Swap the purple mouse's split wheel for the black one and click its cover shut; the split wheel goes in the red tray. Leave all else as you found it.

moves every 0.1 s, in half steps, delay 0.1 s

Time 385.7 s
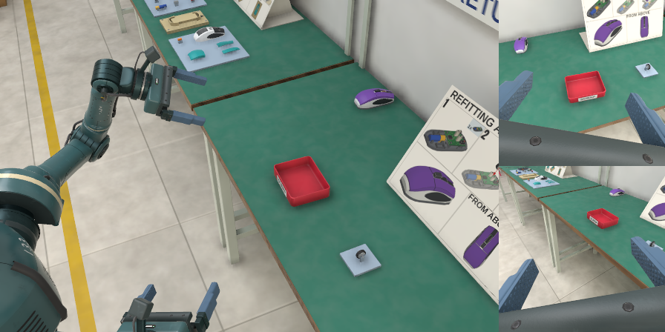C541 R460681379525526593595476481110e427721279 L464666495590542510499525403110e382706513

hold
B501501500
B503504501
B506508501
B510513502
B513517502
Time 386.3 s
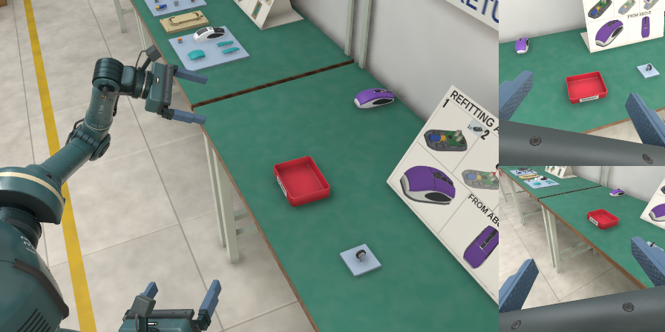C541 R461681381525526593595476481110e428721281 L464665496590542511500525403110e383706515

B516520503
B519524504
B522527504
B524530504
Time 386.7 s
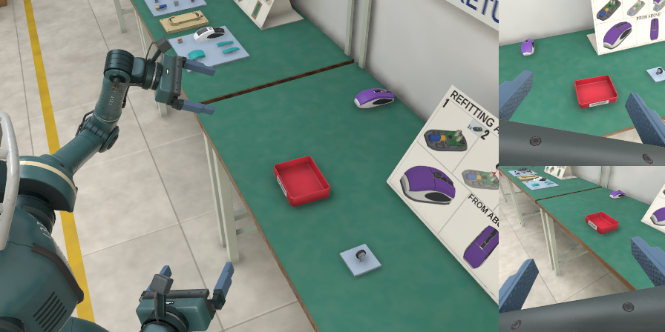C541 R467681391525526593595476482110e435721291 L469665506590542512501525403110e387706524

B525532505
B527535505
B528537505
B530538506
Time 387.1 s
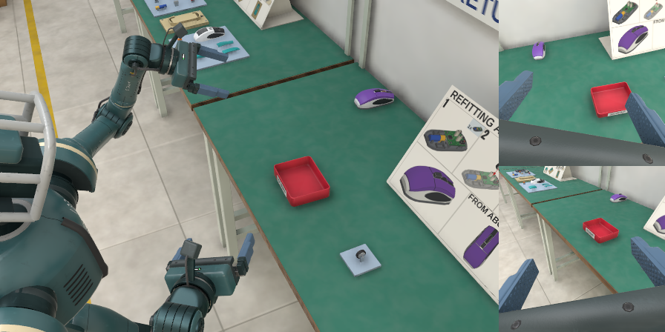C541 R476681407523526594595476483110e445721306 L477665522590542513502525403110e395706539

B530539506
B531539506
B531539506
B530538506
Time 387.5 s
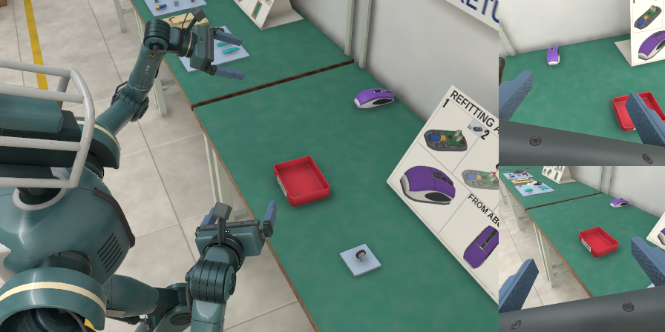C541 R487681427522526594596476485110e458721325 L486666542589542514503525403110e403706557

B529538505
B528537505
B527535505
B526532505
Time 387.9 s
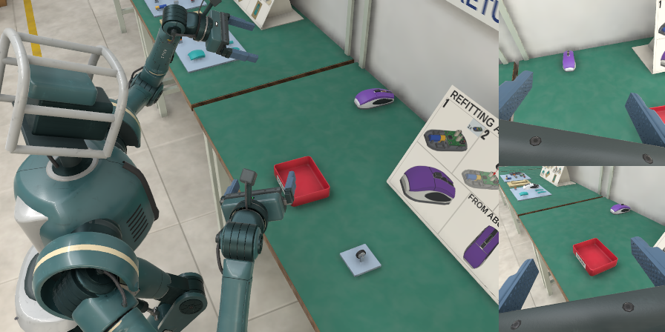C541 R498681446520526595596476486110e470721344 L494666561589542516505525403110e412706575

B524529505
B521527504
B518524503
B515520503
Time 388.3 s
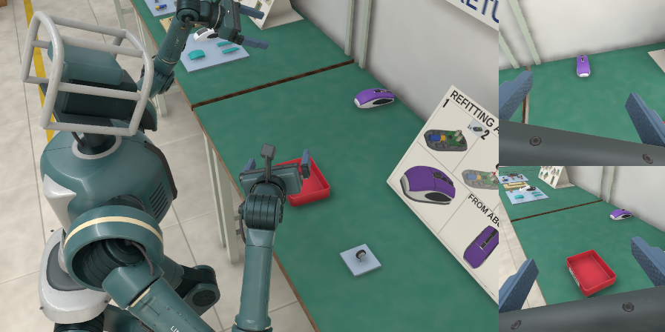C541 R506681462519526595596476488110e480721359 L501666577589542517506525403110e418706589

B513516503
B510512502
B507508501
hold
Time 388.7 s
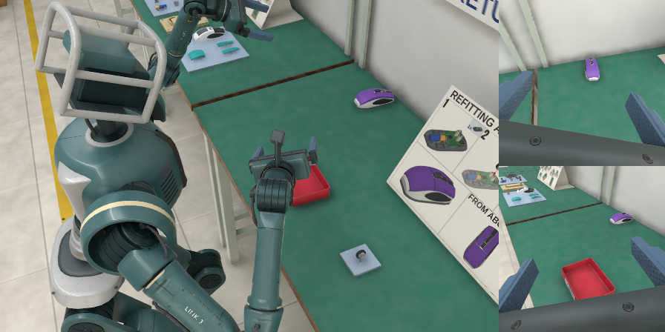C541 R510681471518526595596476488110e485721368 L505666586589542518507525403110e422706598

hold
hold
hold
hold
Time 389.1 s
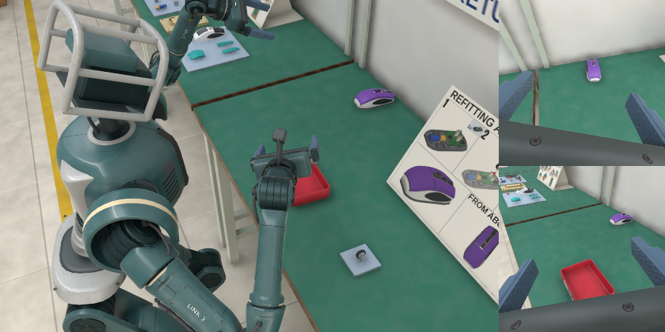C541 R511681471518526595596476488110e486721369 L505665586589542518507525403110e422706598

R513508489498508503466 L510498478498500499460
R528518479495518509500 L522498453497498501460
R541526468494526515500 L536498428497496501460e549468498
R547530462493530517500 L545500415495496502465e587480484
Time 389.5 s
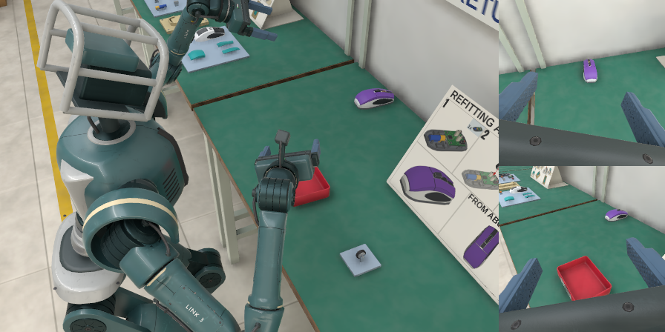C541 R514683469523528593596478483096e484720367 L507666582589543518508524403095e423703599

R551534458490532517500 L556504408493498501500
R552534456490534517500 L561510411493498501500
R552534456493534517500 L566520418493496501500
R549534457493534517500 L572528428493494501500e575500460
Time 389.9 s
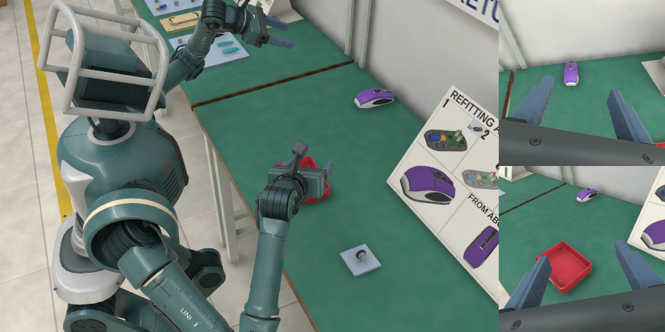C541 R523689462537536586593487465076e481718362 L517666566588544518510520403064e443700594

R549534457490532517500 L580542446491494500500e550502468
R549532457490532517500 L583552466490494501500
R549534457490534517500 L583562487490496501500
R549534454490534517500 L582568505491496500500
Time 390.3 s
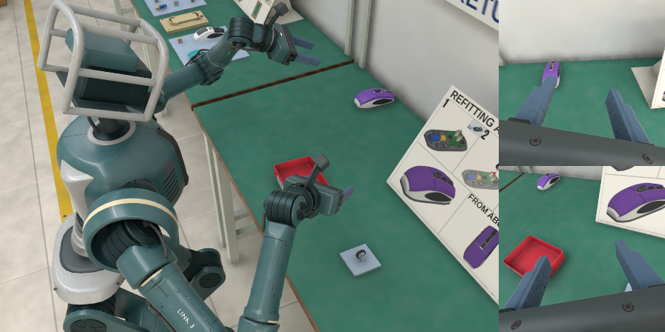C541 R535697451553548570581497442076e479716359 L535675552587546520515514402060e456701586

R549534454491534516500 L578574525493496501500
R546534455491532516500 L572576536493496501500
R545534456492532518500 L566574546493496501500
R545532456492534518500 L563574556494496499500
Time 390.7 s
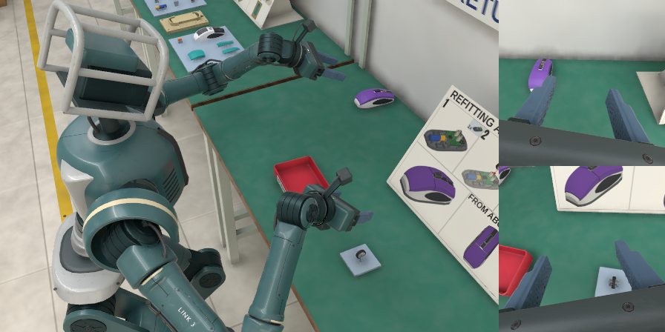C541 R544703443561557555567501425076e480715359 L550687554586548520518509402060e458708583

R546534455490534517500 L559574563496496500500
R546534455490532517500 L556574563496498500500
R544534454491532516500 L553570566496498500500
R544532454491534516500 L548570570496496500500
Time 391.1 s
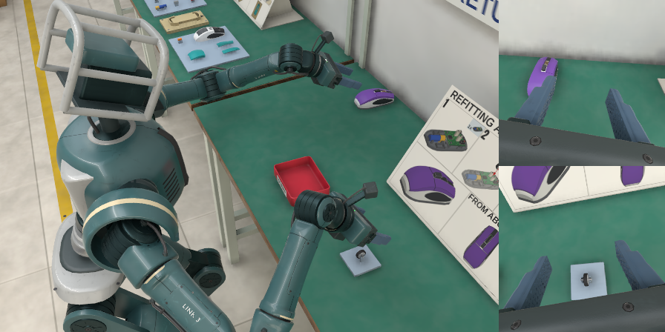C541 R555712432563570533544504410076e484714362 L565704567585549520520504402060e457713581

R543532455490534517500 L545568571496496500500
R542530457491532516500 L543566570496498500500
R534526464493526512500 L533554560496498500500
R522520473494520510500 L523538545
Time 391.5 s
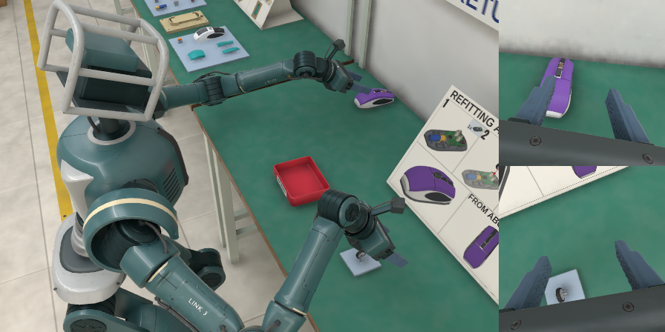C541 R564718422560579514520501402076e488713367 L575718581584550520522501403060e458715579

R511508485 L510520526
R505502496
hold
hold
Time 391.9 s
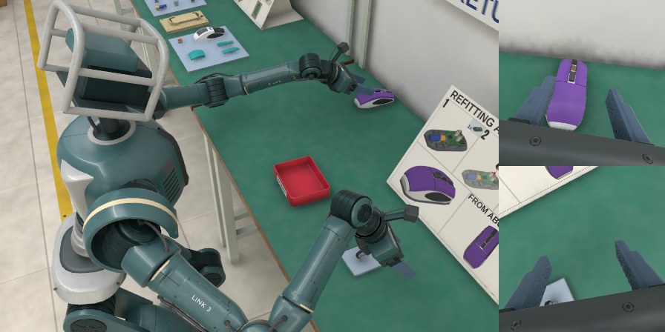C541 R567721419557582506512500401076e490712369 L578723587584550520523500403060e459715578

L520508513499500502465
L540516522
L545520523
L538518521500498500500
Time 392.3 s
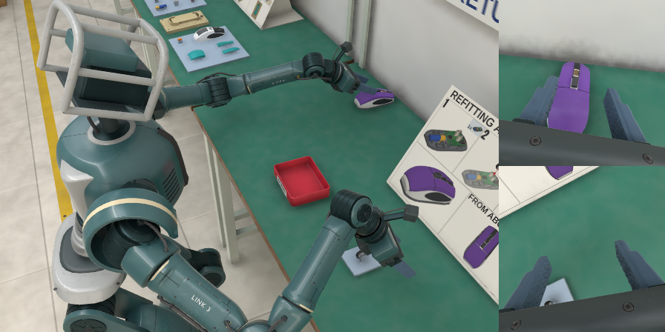C541 R567721419557582506512500401076e490712368 L582725589584551520523500403051e463714576

L526516515
L515516506
L508518502
L506516501
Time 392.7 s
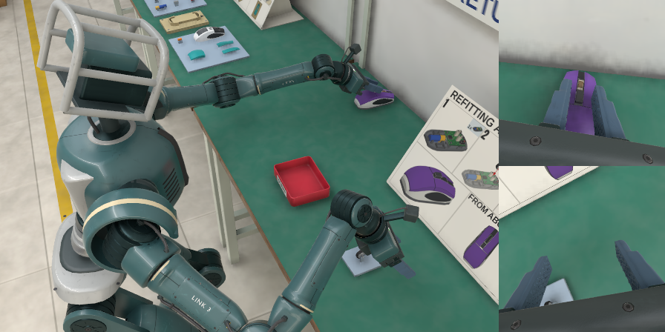C541 R567721419557582506512500401076e490712368 L588729593584551520524500403025e468711571

L503512499
L500510500
hold
hold
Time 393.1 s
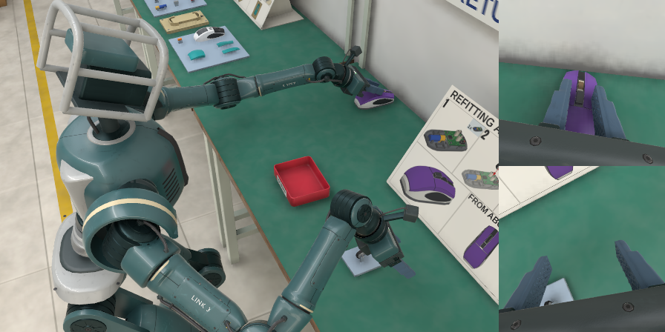C541 R567721419557582507512500401076e490712368 L589730593584550521524500403025e469712570

L499510502499500502475
hold
hold
hold
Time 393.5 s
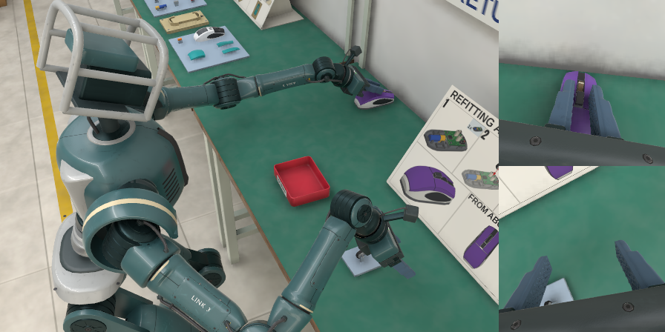C541 R567721419557582507512500401076e490712368 L589730593585549521524500403019e469712570

L498512499
hold
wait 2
L498494499
L498474499
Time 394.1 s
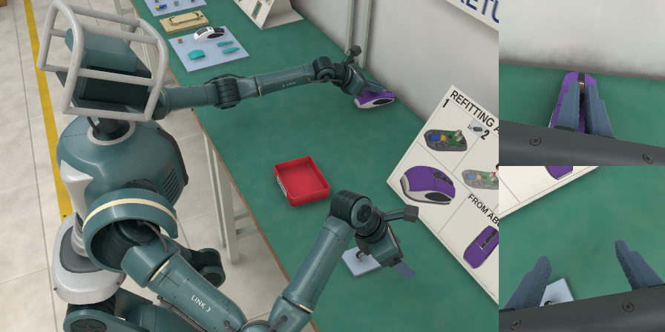C541 R567721419557582507512500401076e490712368 L589730593585549521524500403008e469712570

L500452500
L499444502
L499450502
L500458500
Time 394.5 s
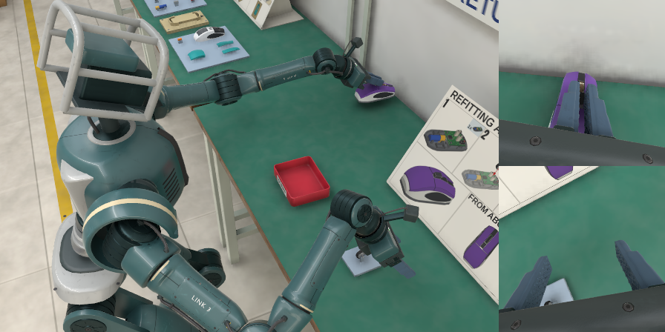C541 R567721419557582506512500401076e490712368 L589723593584550520524500403008e470708571

L501474498
hold
hold
L500500500
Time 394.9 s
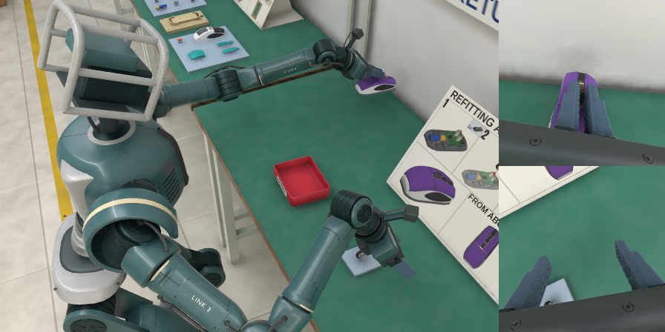C541 R567721419557582506512500401076e490712368 L589716593584550520524500403008e470706572

L499500497
L492500477
L483500452500502500500
L476498425
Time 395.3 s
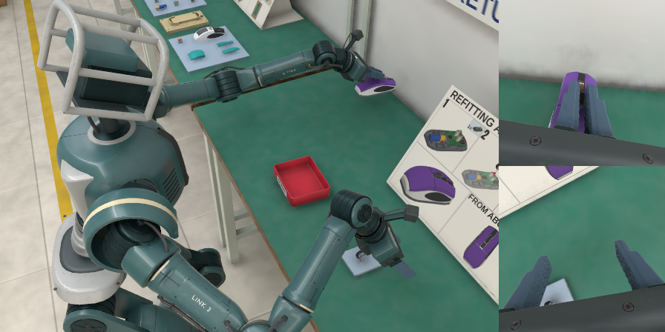C541 R567721419557582506512500401076e490712368 L588716589584550520524500403008e470707572

L472498407500502500500
L469500396500504500500
L467500395500504500500
L467500395500504500500
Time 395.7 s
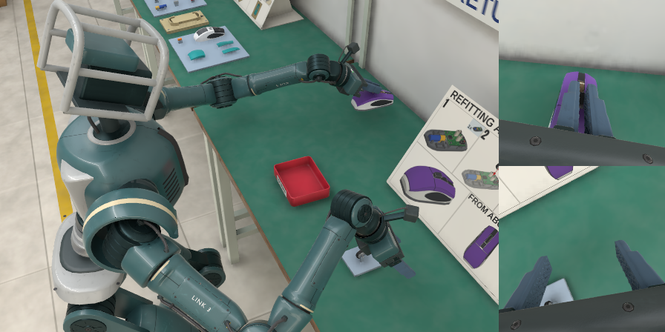C541 R567721419557582506512500401076e490712368 L583716572584550519522500402008e466713573

L468498393500504500500
L468498393500504500500
L467500395
L467500395500504500500e515508477
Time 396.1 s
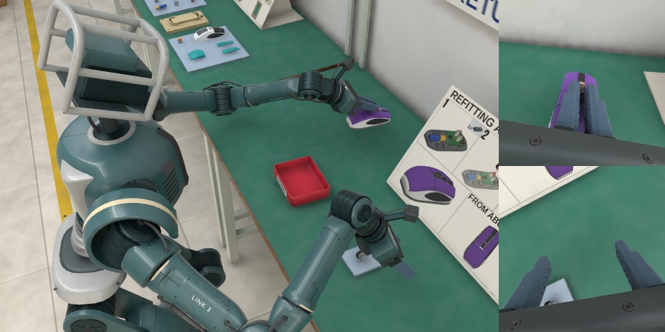C541 R567721419557582506512500401076e490712368 L575716547585550516519500402008e466718570

L467498395e519486486
R500500500 L467496395500504500500e525466491
L468498393e529456489
L468500393500504500500e534452480
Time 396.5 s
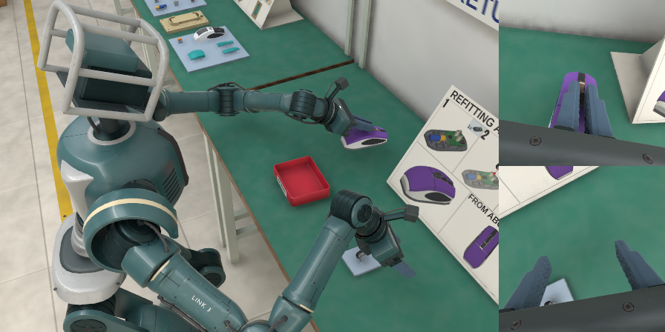C541 R567721419557582506512500401076e490712368 L569716527585550515517500401008e470716566

R501500503501500503500 L467498395e538448473
R502502524500500509500 L466498396500504500500e540444465
R507502550498500515500 L469500396e540440456
R511502575496500523500 L467500395499504502500e540440445
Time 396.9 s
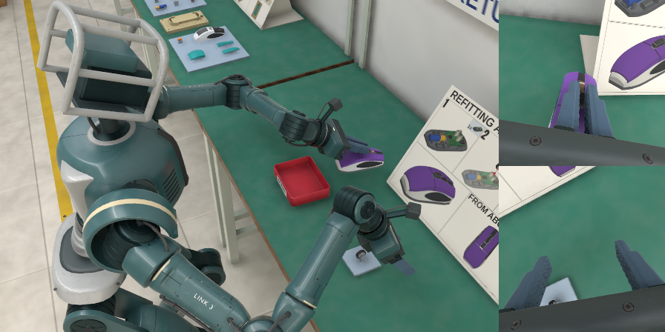C541 R568721422553584506512500401076e491712371 L561716502586549513515500401008e478705561

R514502590497500530500 L467500395e537438438
R512502601497500535500 L467500395500504500500e534430432
R509502603495500534500e547444609 L467502399e526444425
R500504603495500534500 L471526417e519468428
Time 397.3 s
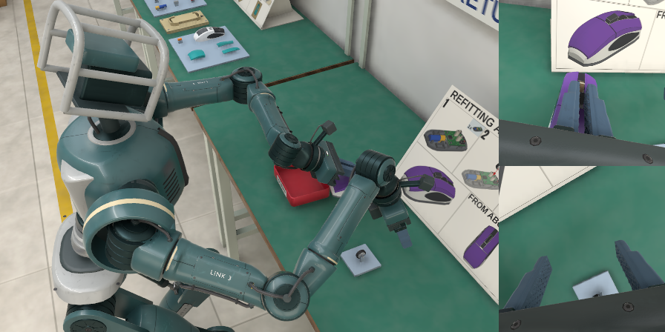C541 R570722441533594504512500401076e503706390 L554717480586549511513500401008e486691548

R487506601496500532500 L480548438499502502500e511490447
R468512594497500530500 L491556467e505502471
R453514584498500529500e503470573 L497548489e502500485
R455510564499500522500e500474546 L498536499e498500495
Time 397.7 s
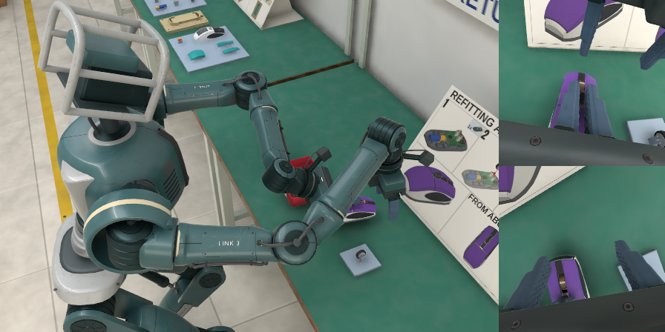C541 R566724462510600501511500401076e508696414 L551726469586550510512500401008e489688536

R465510542498500515500e501482528 L500526500
R481506522e500490509 L500514500
R493500508
hold
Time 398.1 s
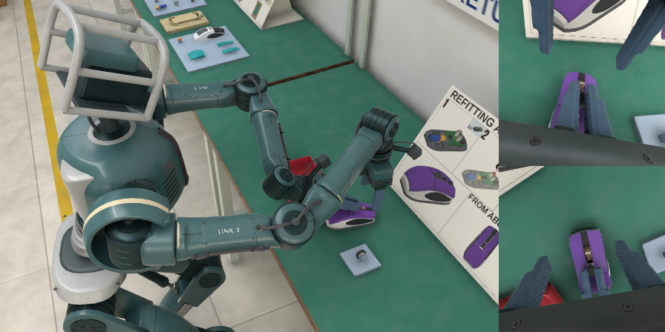C541 R560726470500600500511500401076e508692420 L551731469586550510512500401008e489688535

hold
R492518493502500501494 L500502500
R485538489e501522469 L500504500
R487558490499502502500e500526475
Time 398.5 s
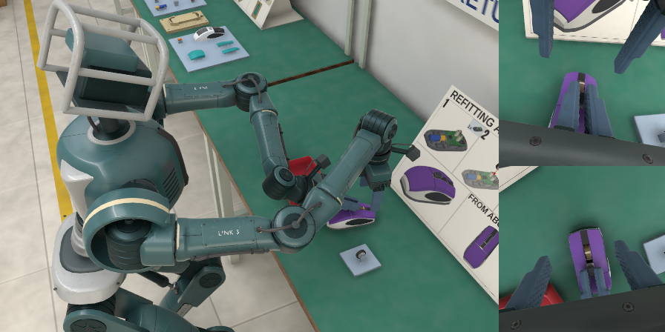C541 R559728469500600501511501401071e508693419 L551731469586550510512500401008e489689535

R493564496 L500506500
R496556500
R498538499
R501526498
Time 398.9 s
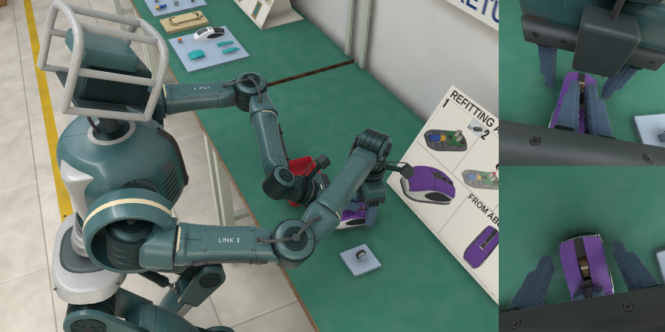C541 R557739469500600500511500401070e507699415 L551731469586550510512500401008e489689535

R501522498
hold
R502504501
R502502501500500500478
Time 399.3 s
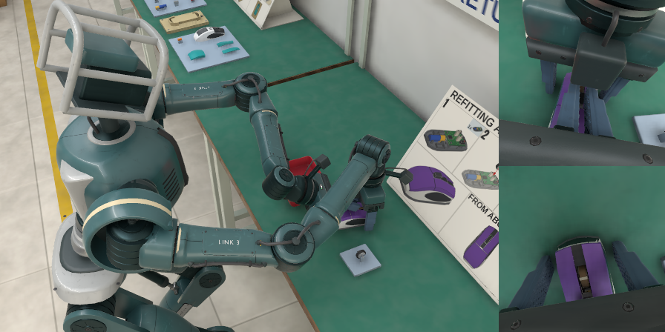C541 R557743468500600500511500401070e507701415 L551731469586550510512500401008e489689535

hold
hold
hold
hold
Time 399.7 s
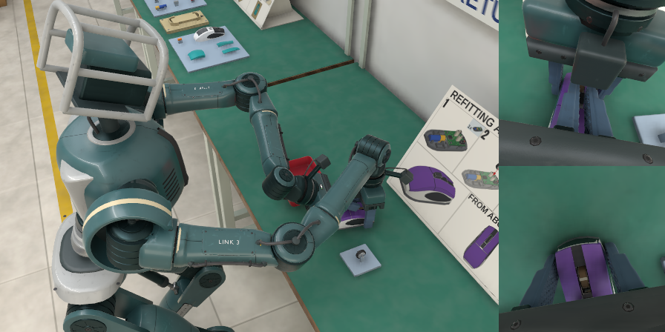C541 R557743468500600500511500401054e507701415 L551731469586550510512500401008e489689535

hold
R500502500502500501494
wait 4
R500506500 L500504500
R500508500 L500502500
R500512500 L500500500
R500516500 L500498500
L500494500
L500490500
L500484500
L500480500
R500516500
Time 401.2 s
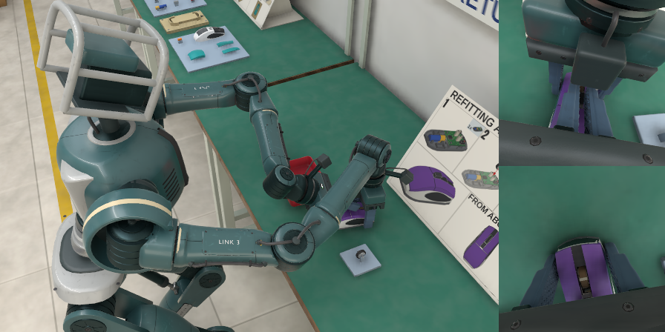C541 R557743468499600500511500401053e507701415 L551730469585551510512500401008e489688535

hold
hold
hold
R500508500
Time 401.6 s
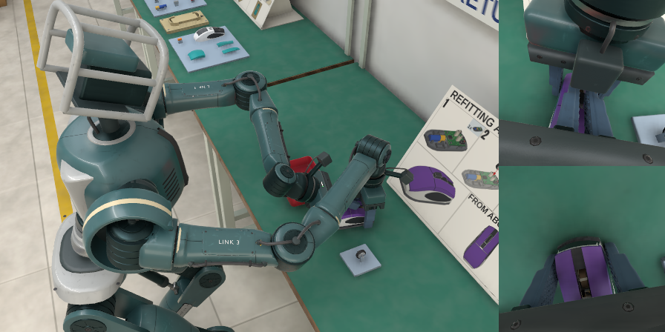C541 R557743468499600500511500401054e507701415 L551729469585551510512500401008e489688536

R500502500500500500521
R500500500
hold
hold
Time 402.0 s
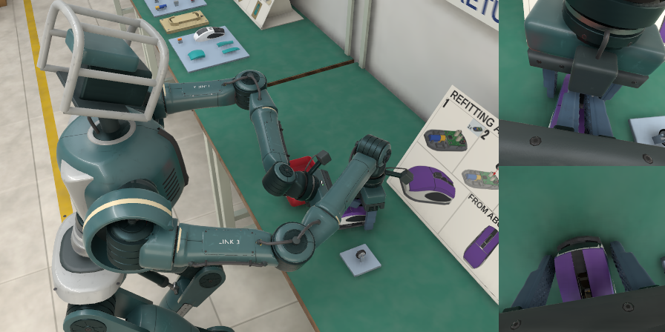C541 R557743468499600500511500401070e507701415 L551728469586550510512500401008e489687536

R503498499 L500502500
R507484499 L500492500
R512468502 L498480499
R516454504 L497472501
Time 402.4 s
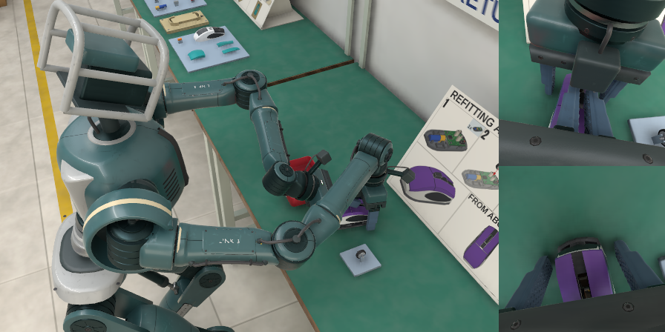C541 R558741468499600500511500401075e507700415 L551727469586550510512500401008e489687536

R519448504 L499472502
R517452503 L502474501
R513464501 L500478500
R506480501 L500488500
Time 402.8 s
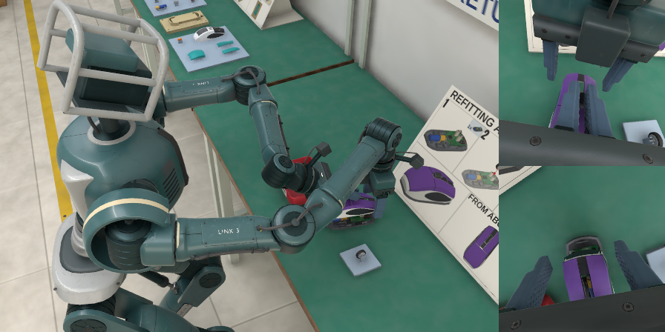C541 R561732469499600500511500401075e508693419 L551721469586550510512500401008e489684536

hold
hold
hold
R505492496 L478496506
R508482490499500497484 L460492519
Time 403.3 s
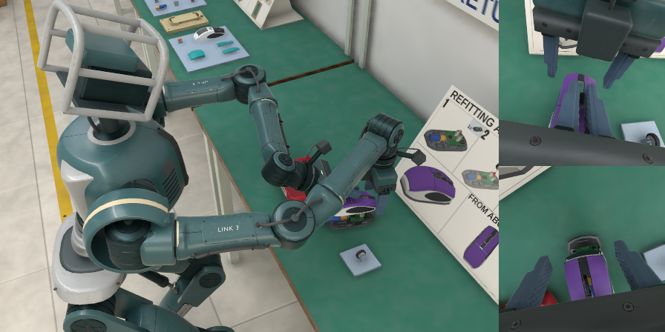C541 R562729469499600500511500401075e508691421 L551720469586550510512500401008e489683536

R505480491500500491500 L457488545500506500500e488484555
R502486492502500485500 L471490569502512501500e476480588
R497494496502500476500 L496494585501518503500
R491498500504500468500 L517498592500522504500
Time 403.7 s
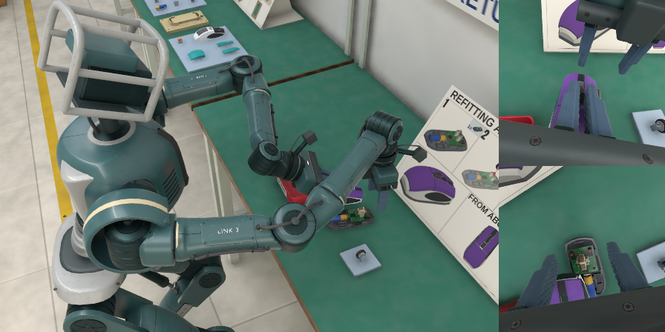C541 R563726467505600501511500401059e508691417 L543718478586550506507500400008e486681547

R487502502503500465500 L529498596500522504500
R486502501503500465500 L530498594501522503500e437496600
R487500502504500463500 L531498593501522503500e435494587
R488500500506500464500e491526458 L528498589501522503500e436492574
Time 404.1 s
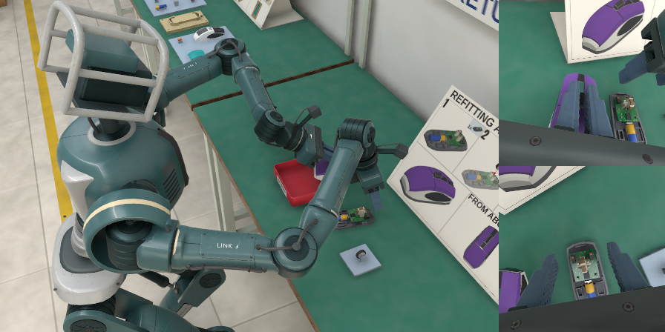C541 R561725467527596503511500401059e508696405 L547717495585553495493500400008e474680570

R486502501505500466500 L523500577501518503500e447496553
R486500501503500465500 L518500558501514503500e462498536
R486496501503500465500 L510498531e478494520
R487498499503500465500
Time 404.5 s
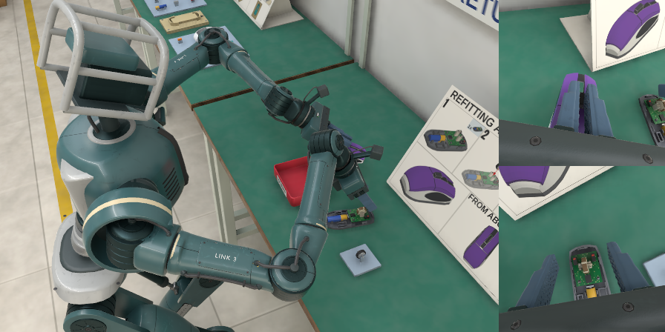C541 R558725468551586506511500401059e505701397 L552717512582554483479501402008e463679583

R488498500503500465500
R487494502503500465500
R486496501504500468500
R488498500505500475500
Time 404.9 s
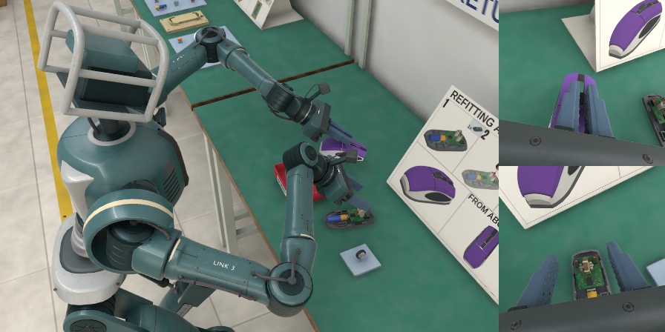C541 R556724468572569508511500401059e504705392 L553717515582555481477501403008e462678583

R493500501502500488500
R497500501500500496500
hold
hold
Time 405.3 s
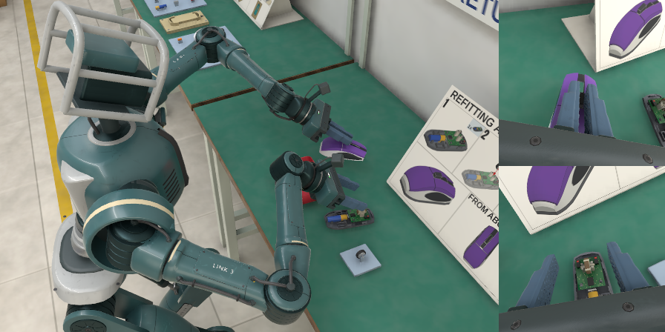C541 R553724468581558509511500401059e503707390 L553717515582555481477501403008e462678583

R511518501500500500464
R519532504
R517534503
R509526500498500499500
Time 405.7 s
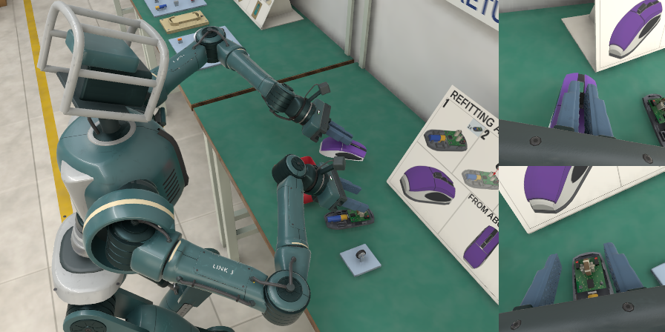C541 R555727468581558509511500401047e502708390 L553717515582555481477501403008e462678583

R504524500
R502520501500500500500
R500512500
hold
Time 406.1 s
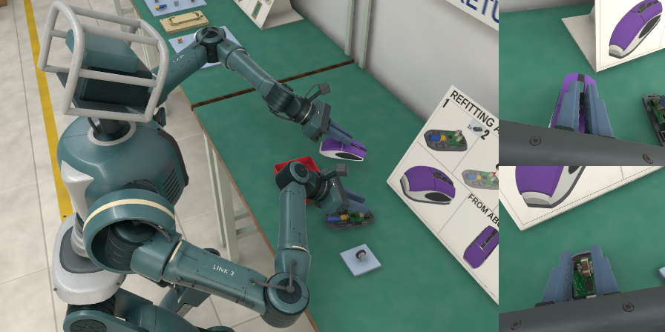C541 R557732468581557508511499401023e502710390 L553717515582555481477501403008e462678583

hold
R500500500500500500478
hold
hold
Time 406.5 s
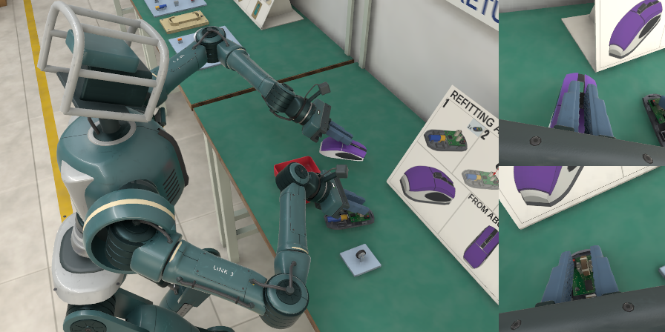C541 R557733468581558509511500401017e501711390 L553717515582555481477501403008e462678583

hold
hold
hold
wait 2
R500488500
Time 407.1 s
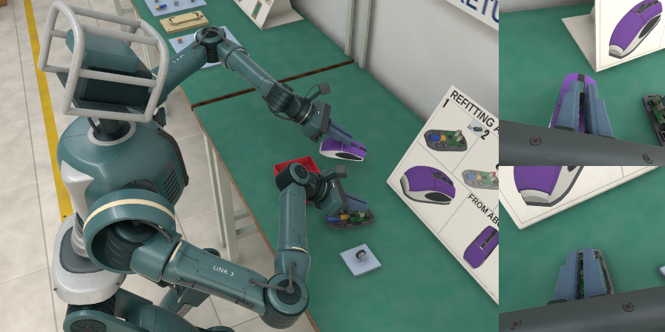C541 R557733468581558509511500401006e501711390 L553717515582555481477501403008e462678583

R499470502
R495446504500498500500
R485434510500492500500
R465446526500480500500
